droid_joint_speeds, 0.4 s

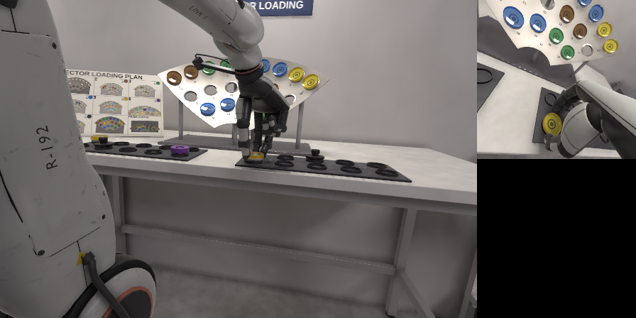R joints 13 -16 111 -21 57 -6, 534 -103 891, 0 0 -100, 94 -34 0, 53, tips 21 29 176, 34 103 178, 9 103 178, -14 57 93, -31 55 85. Torso joints 203. Base. Camera -144 -202 1007, 96 20 -21, 21 -98 5

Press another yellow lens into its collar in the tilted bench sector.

[0.00, 0.01, 0.02, 0.00, -0.03, 0.02, 0.75, 0.003, 0.032, -0.005, -0.002, -0.016, -0.002, 0.000, -0.014, -0.005, 0.000, 0.000, -0.005, 0.002, 0.000, -0.005, 0.000, 0.000, 0.000, 0.000]
